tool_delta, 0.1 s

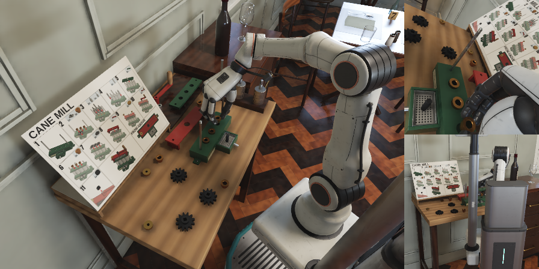R 65 718 774, -4 100 -2, -87 -4 -48, 18, tips 21 46 176, 34 86 178, 9 86 177, -14 61 80, -31 60 73. Camera 792, 0 73 69, 100 0 0

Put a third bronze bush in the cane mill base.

R500500501501500500485t501513496i499492497m500494498r500501500l500500500
